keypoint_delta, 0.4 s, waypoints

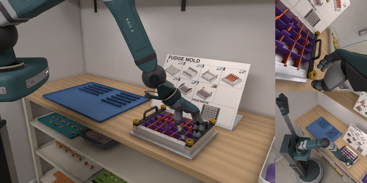R 176 375 642, 12 95 -30, 93 0 36, 35, tips 15 22 124, 23 72 126, 6 72 125. Base. Camera 1309, 0 33 95, 100 0 0

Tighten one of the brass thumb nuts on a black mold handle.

R500520499504500502496500499t500501500i500498499m500498500
